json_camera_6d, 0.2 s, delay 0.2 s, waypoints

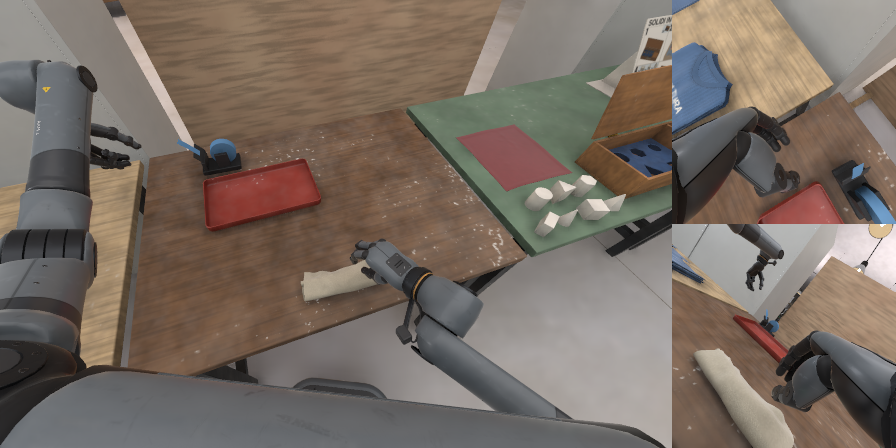R 60 93 609, -34 18 92, -56 -83 -5, 14, tips 17 31 124, 25 63 124, 6 62 125, -13 40 66. L -533 -184 680, 51 11 85, 76 -52 -38, 40, tips 17 -18 123, 26 -75 124, 6 -76 124, -13 -40 67. Base. Head 6 54. Camera 633, 0 -58 -81
{"right": {"position": [0.060, 0.093, 0.609], "rotation": [-0.757, 0.530, -0.382, -0.557, -0.829, -0.047], "gripper": 0.014, "thumb": [0.017, 0.031, 0.124], "index": [0.025, 0.063, 0.124], "middle": [0.006, 0.062, 0.125], "ring": [-0.013, 0.040, 0.066]}, "left": {"position": [-0.533, -0.184, 0.680], "rotation": [-0.402, -0.845, 0.353, 0.761, -0.523, -0.384], "gripper": 0.040, "thumb": [0.017, -0.018, 0.123], "index": [0.026, -0.075, 0.124], "middle": [0.006, -0.076, 0.124], "ring": [-0.013, -0.040, 0.067]}, "base": [0.000, 0.000, 0.000], "head": [0.097, 0.950]}

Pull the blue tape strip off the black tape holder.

{"right": {"position": [0.057, 0.118, 0.592], "rotation": [-0.757, 0.530, -0.382, -0.557, -0.829, -0.045], "gripper": 0.015, "thumb": [0.017, 0.031, 0.123], "index": [0.025, 0.063, 0.125], "middle": [0.006, 0.063, 0.124], "ring": [-0.014, 0.041, 0.066]}, "left": {"position": [-0.533, -0.184, 0.680], "rotation": [-0.398, -0.847, 0.353, 0.762, -0.519, -0.388], "gripper": 0.040, "thumb": [0.017, -0.018, 0.123], "index": [0.026, -0.075, 0.124], "middle": [0.006, -0.076, 0.124], "ring": [-0.013, -0.041, 0.067]}, "base": [0.028, 0.000, 0.000], "head": [0.097, 0.950]}
